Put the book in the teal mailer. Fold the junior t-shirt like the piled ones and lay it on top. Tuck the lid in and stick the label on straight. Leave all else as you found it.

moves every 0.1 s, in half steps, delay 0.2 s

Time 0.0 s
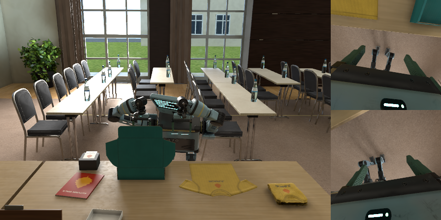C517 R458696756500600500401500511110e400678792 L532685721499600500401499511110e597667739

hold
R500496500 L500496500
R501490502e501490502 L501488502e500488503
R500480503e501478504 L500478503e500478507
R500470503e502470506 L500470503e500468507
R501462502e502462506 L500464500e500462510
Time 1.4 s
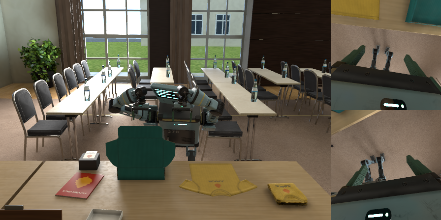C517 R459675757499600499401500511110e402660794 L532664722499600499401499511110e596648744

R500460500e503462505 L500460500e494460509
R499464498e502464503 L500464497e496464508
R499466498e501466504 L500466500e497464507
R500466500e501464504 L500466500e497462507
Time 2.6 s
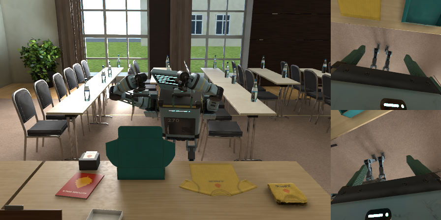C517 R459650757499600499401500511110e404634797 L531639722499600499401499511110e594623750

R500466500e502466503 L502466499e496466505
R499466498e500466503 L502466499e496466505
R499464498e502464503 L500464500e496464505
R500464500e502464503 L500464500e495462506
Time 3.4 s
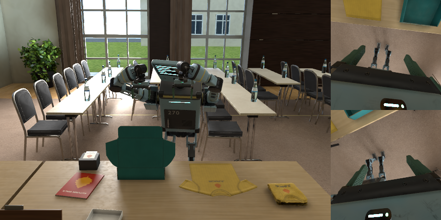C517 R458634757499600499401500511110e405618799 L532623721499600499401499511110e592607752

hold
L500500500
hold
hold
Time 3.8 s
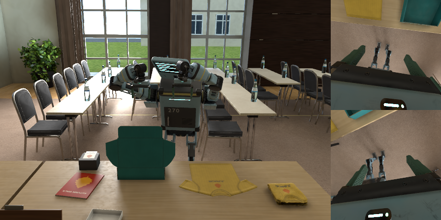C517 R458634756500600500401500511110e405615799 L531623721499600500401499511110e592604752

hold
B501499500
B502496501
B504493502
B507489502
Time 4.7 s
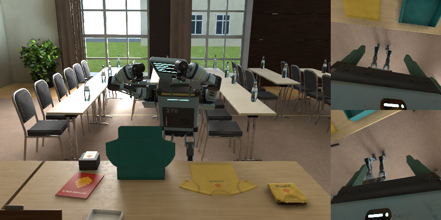C517 R454633754500600500401500510110e400615796 L528622719499600500401499510110e588604750

B517474505
B518472505
B520470506
B521468507
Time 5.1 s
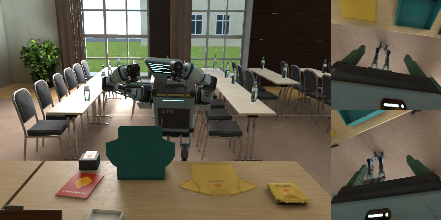C517 R445633747500600500400500509110e390615789 L519622713499600500400499509110e579604746

B522466507
B523465507
B524464507
B524463507
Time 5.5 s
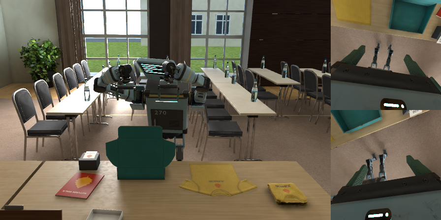C517 R432633737500600500400500507110e377615778 L506622705499600500400499507110e566604739

B525462507
B525461507
B525462508
B525462508
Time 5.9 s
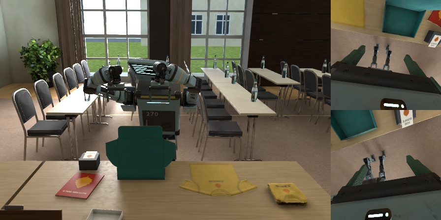C517 R417633726500600500400500504110e361615766 L492622696499600500400499504110e550604731

B524463507
B523464507
B523465507
B522467507
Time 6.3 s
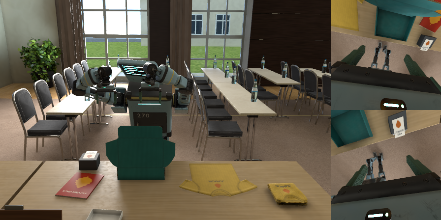C517 R401633714500600500400500502110e345615753 L477623685499600500400499502110e535604722

B521469506
B519470506
B518472505
B516475505
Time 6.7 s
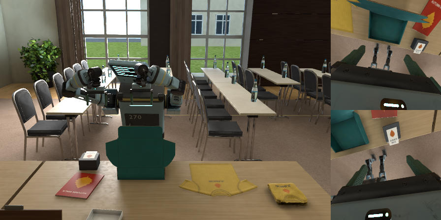C517 R388633703500600500400500500110e331615741 L465622676499600500400499500110e522604714

B514479504
B512481504
B510484503
B509487502
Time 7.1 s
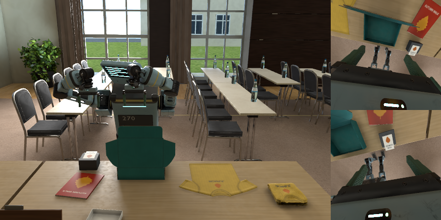C517 R378633695500600500400500499110e320615732 L455622669500600500400500499110e512604708

B507491502
B504494501
hold
hold
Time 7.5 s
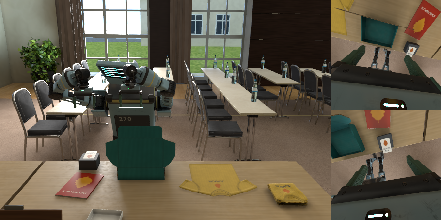C517 R373633691500600500400500498110e315615727 L450622665500600500400500498110e507604704

L501498502
hold
hold
hold
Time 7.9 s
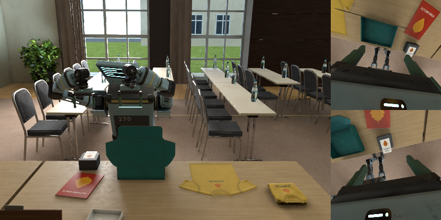C517 R373633691500600500400500498110e314615726 L450622665499600500400499498110e506604704

hold
hold
R500516490
R501534477500502500500
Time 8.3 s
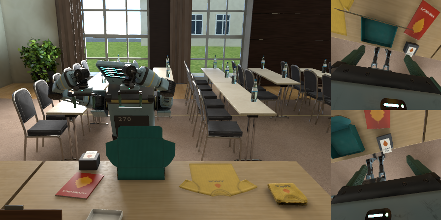C517 R373633690500600500400500498110e314615726 L450622665499600500400499498110e506604704

R503552466500506500500
R503564456500506500500
R502572454500506500500
R503572453500506500500
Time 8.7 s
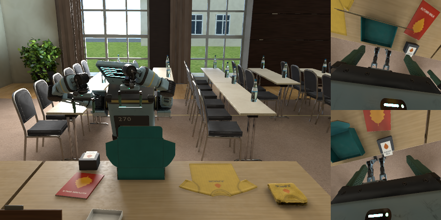C517 R373642685500600500400500500110e314618724 L450622665499600500400499498110e506604704

R503570453500506500500e502522486
R503572453500506500500
R503570453498506501500
R503572453498506501500
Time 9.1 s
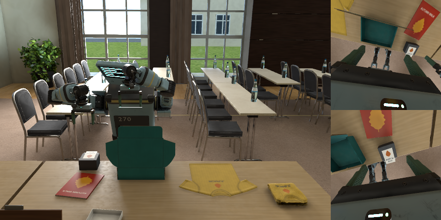C517 R374658674500600501400500505110e315624720 L450622665499600500400499498110e506604704

R502570454499506498500
R502570454499506498500
R503572453e515522480
R503572453498504501500
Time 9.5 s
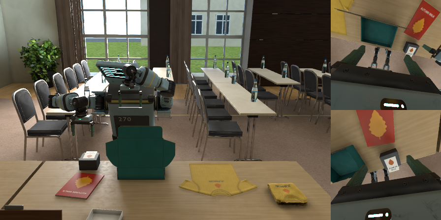C517 R375674664500600500400500510110e317630716 L450622665499600500400499498110e506604704

R503570453498506501500
R503572453500506500500
R503574456500506500500
R502574459
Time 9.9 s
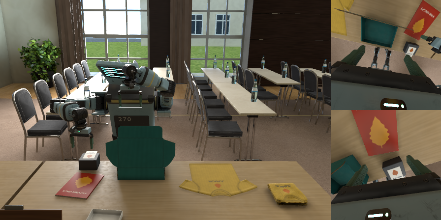C517 R376690654500600500401500513110e321636710 L450622665499600500400499498110e506604704

R505576462497504500500e522528482
R506578467
R505578472
R504582478
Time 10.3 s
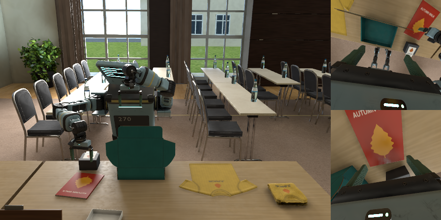C517 R377707645500600500401500517110e327643705 L450622665499600500400499498110e506604704

R504584482
R503582488
R503564493e517526490
R500546497
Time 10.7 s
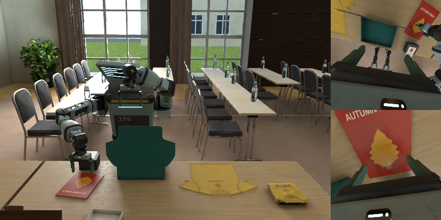C517 R378725640500600500401500517110e332652701 L450622665499600500400499498110e506604704

R500522500
hold
R500500500
hold
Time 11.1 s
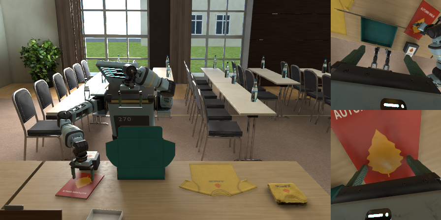C517 R378734640500600500401500517110e335657700 L450622665499600500400499498110e506604704

hold
R500504500
R500506500
R500508500
R500508500
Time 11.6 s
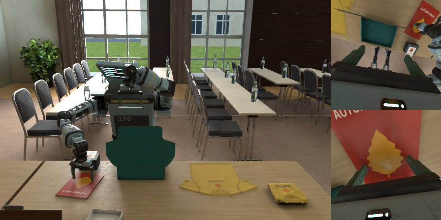C517 R378734640500600500401500517110e335657700 L450622665499600500400499498110e506604704

R500508500
R499508498
R499508498
R500508500
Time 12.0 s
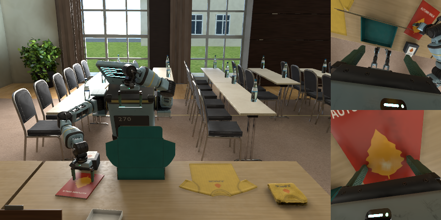C517 R378736640500600500401500517110e335658700 L450622665499600500400499498110e506604704

R500510500
R500500500
hold
hold
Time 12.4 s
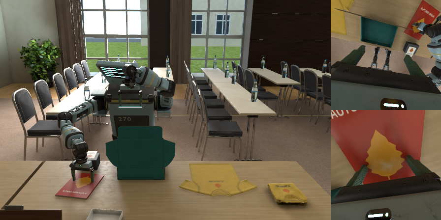C517 R378736639500600500401501517110e335659700 L450622665499600500400499498110e506604704

hold
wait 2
R498502501
R488504501501500502500
R477508502501498502500
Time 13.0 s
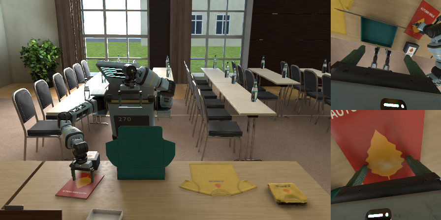C517 R378736639500600500401500517110e335659700 L450622665499600500400499498110e506604704

R462510502
R452510502501496502500
R448510503501494502500
R445512502501496502500
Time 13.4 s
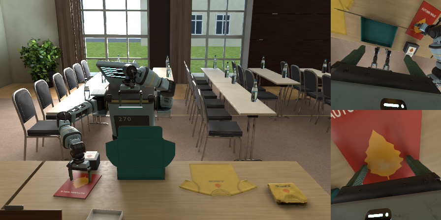C517 R373737639501600500401501516110e333659702 L450622665499600500400499498110e506604704

R446510504501496502500
R448510503501494502500
R448510503
R445510502501496502500
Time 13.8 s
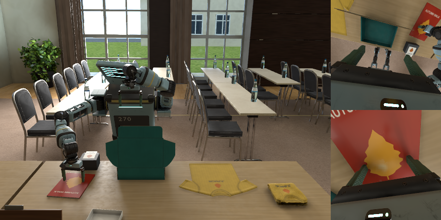C517 R362737640501600500401501512110e328659705 L450622665499600500400499498110e506604704

R444510504501496502500
R444510504501496502500
R446510507501496502500
R447510508501496502500
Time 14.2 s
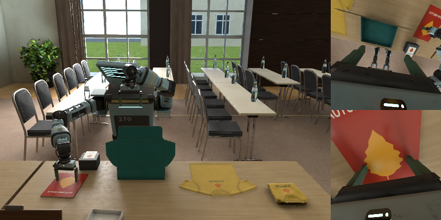C517 R351737640500600500400500508110e324659708 L450622665499600500400499498110e506604704

R447510511501496502500
R447510516501496502500
R448512520501496502500
R452512522501494502500
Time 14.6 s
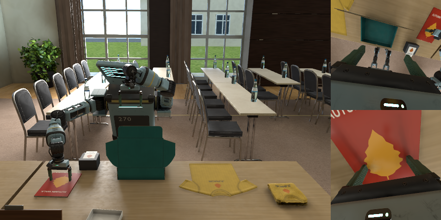C517 R341737641500600500400500504110e320659712 L450622665499600500400499498110e506604704

R455510527501494502500
R456510531501496502500
R465510527501496502500
R472510520
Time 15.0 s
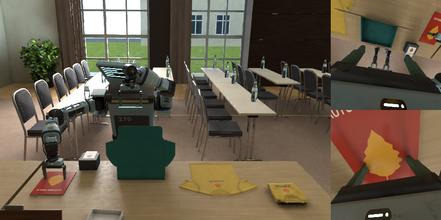C517 R331737646500600500400500500110e314659717 L450622665499600500400499498110e506604704

R484510512
hold
hold
R495510506
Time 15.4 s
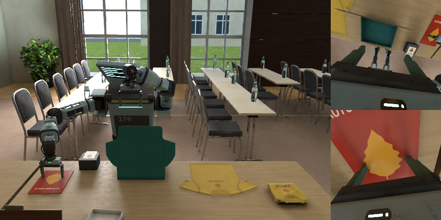C517 R327737649500600500400500499110e311659721 L450622665499600500400499498110e506604704

R492512513
R490512524
R490512537
R488510545502498503500
R487510551
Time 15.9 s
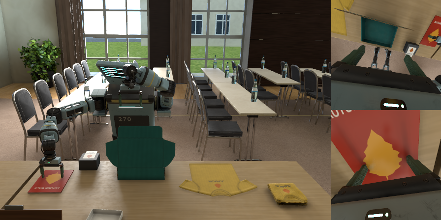C517 R326737651500600499400500499110e309658723 L450622665499600500400499498110e506604704

R490510551
R493510552
R494510551
R497510551
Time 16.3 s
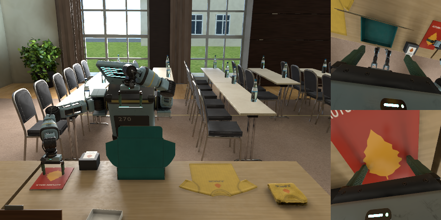C517 R324736660500600500400500499110e304657731 L450622665499600500400499498110e506604704

R497510551
R497510551
R497510551
R498510553
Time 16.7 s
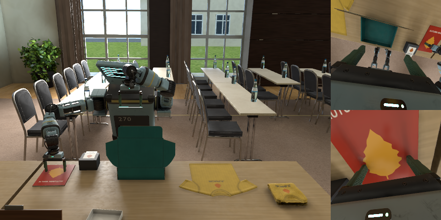C517 R324736670500600499400500499110e299656740 L450622665499600500400499498110e506604704

R498510553
R497510551
R497510551
R498510553
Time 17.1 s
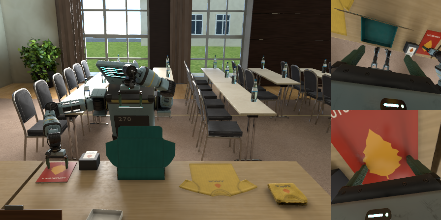C517 R324736680500600499400500499110e296655748 L450622665499600500400499498110e506604704

R498510553
R497510551
R497510551
R499510550
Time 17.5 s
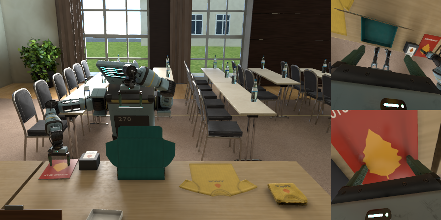C517 R324736690500600499400500499110e294653756 L450622665499600500400499498110e506604704

R499510550
R499510543
R497510534
R498508521
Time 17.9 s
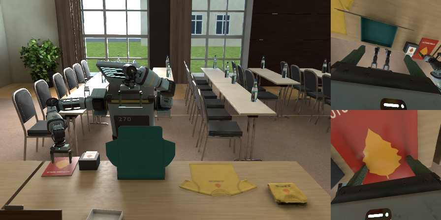C517 R324736700500600499400500499110e292651765 L450622665499600500400499498110e506604704

hold
hold
R500500500500500500500
R500500500501500502500
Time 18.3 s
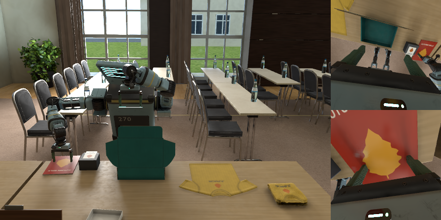C517 R323736704500600500400500499110e292650768 L450622665499600500400499498110e506604704

R499500498502498503500
hold
R500500500
R502492506499502498500
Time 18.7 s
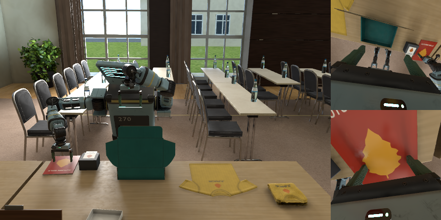C517 R323736704499600501400499498110e292650767 L450622665499600500400499498110e506604704

R507482513495504496500
R517476513487506489500e498476538 Le500500500
R527476510480510482500
R529478509476512480500
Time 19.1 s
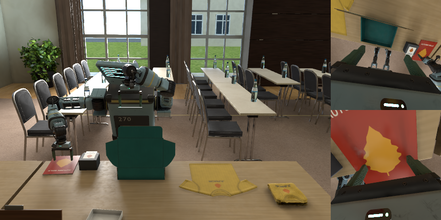C517 R324734705502600498400502500110e292649770 L450622665499600500400499498110e506604704

R526480506476514480500
R523484508478516479500
R521486509478516479500
R519486509479518481500
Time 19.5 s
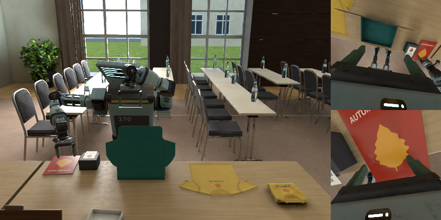C517 R330729707515597480402517508110e292643781 L450622665499600500400499498110e506604704

R519486509480518480500
R514486510480518480500
R509488513482520481500e514488547
R506488515483522480500e516494550
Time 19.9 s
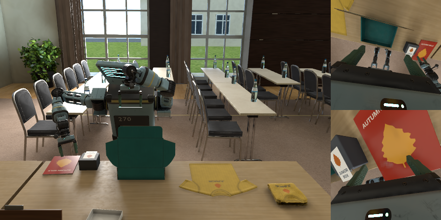C517 R335726709526589462408534517110e294638791 L450622665499600500400499498110e506604704

R503488515483522480500e517492547
R500490517484522482500
R496492518484524482500
R491494519487526482500
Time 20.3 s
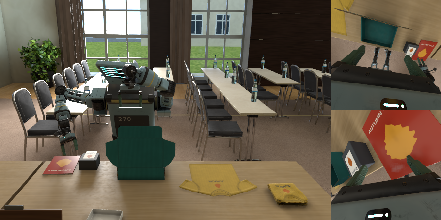C517 R335723713531579447418550526110e298636801 L450622665499600500400499498110e506604704

R488496521487526482500
R486498522487526482500
R481502526488526484500e503460488
R477504526488526484500e498456477
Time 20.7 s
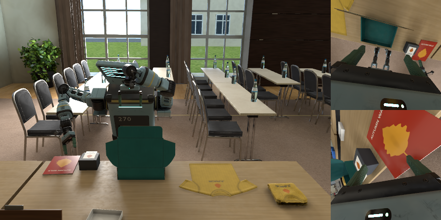C517 R333722717529568433432564536110e302634810 L450622665499600500400499498110e506604704

R474508526488526484500e501480492
R474508529487526485500e503498500
R473512531487526485500e501506504
R471516535487526485500
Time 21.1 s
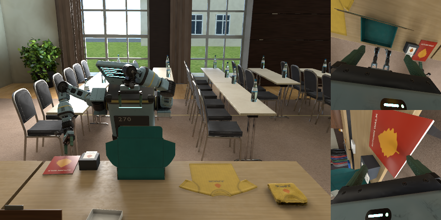C517 R328723723523558422449575541110e303628808 L450623665499600500400499498110e506604704

R473520534486526483500
R477526534483524483500
R483532534481518484500e480540475
R491528526481512484500e473542455
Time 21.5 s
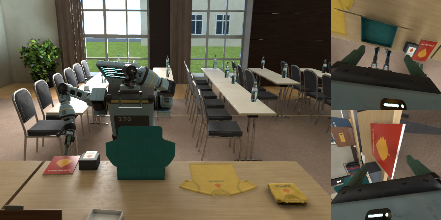C517 R322727730513547413467585541110e302630809 L450622665499600500400499498110e506604704

R498522514481506484500e461542408
R501520509480504485500e455554362
R506524505476504483500e466582357
R507522500473506483500
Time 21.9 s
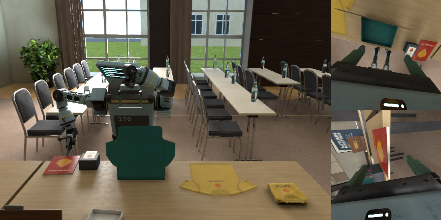C517 R321732735511532406482594530110e296639797 L450622665499600500400499498110e506604704

R507518495470506485500
R507514495472504488500
R505510494479504491500e514564461
R504506495485504493500
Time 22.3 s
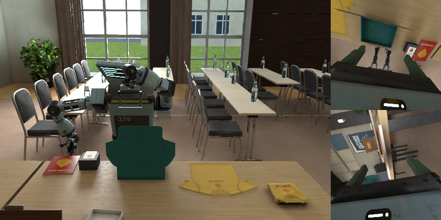C517 R322737736511510401495599510110e293658771 L450622665499600500400499498110e506604704

hold
hold
hold
R502500489500500500460
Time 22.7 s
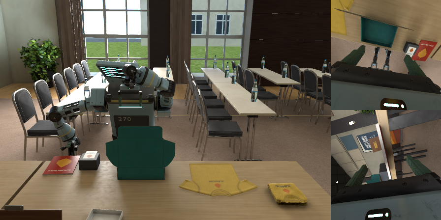C517 R323738735509501400499600501110e295668765 L450622665499600500400499498110e506604704

R502500479500500500460
R504498468500500500460e497492507
R505498459497500500460e497492510
R503498456497500500460e497492507
